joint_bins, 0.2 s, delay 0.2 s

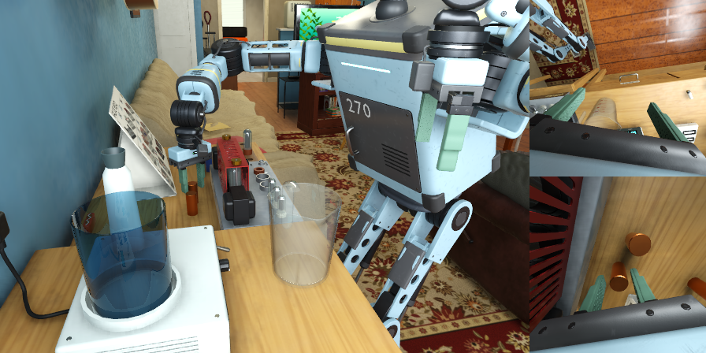R joints 112 39 -112 92 -91 68 -57, 521 -233 55, 0 0 -100, 94 34 0, 44. L joints 131 79 -79 128 -68 111 -162, 327 364 332, 0 0 -100, 57 82 0, 110. Torso joints 449. Base. Camera 757 692 496, -41 -82 -40, -90 44 1

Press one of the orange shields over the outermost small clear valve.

128 128 128 128 128 128 128 54 128 128 128 128 128 128 128 255 128 128 128 128
